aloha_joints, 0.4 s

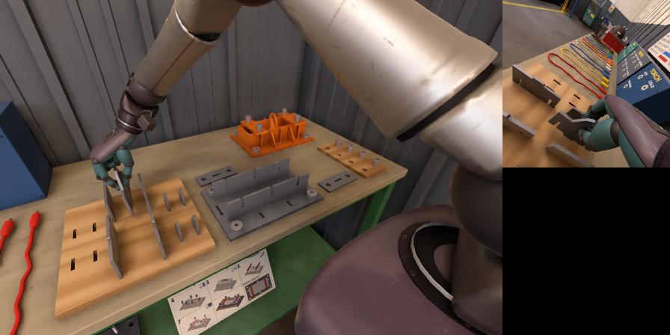R joints -20 60 2 63 -136 -51 83, 603 324 85, 0 0 -100, -1 100 0, 1, tips 15 38 124, 24 55 125, 6 54 126, -9 40 59, -21 40 53. Torso joints 769. Base. Camera 60 273 434, 71 -42 -56, -50 -87 1
[-0.341, 1.054, 0.035, 1.108, -2.379, -0.894, 1.453, 0.01, 0.015, 0.038, 0.124, 0.024, 0.055, 0.125, 0.006, 0.054, 0.126, -0.009, 0.040, 0.059, -0.021, 0.040, 0.053, 0.769, 0.000, 0.000, 0.000]

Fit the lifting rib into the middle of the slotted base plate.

[-0.319, 0.919, 0.029, 1.165, -2.411, -0.967, 1.498, 0.00, 0.016, 0.053, 0.119, 0.022, 0.047, 0.122, 0.005, 0.047, 0.122, -0.010, 0.041, 0.057, -0.021, 0.041, 0.052, 0.770, 0.000, 0.000, 0.000]
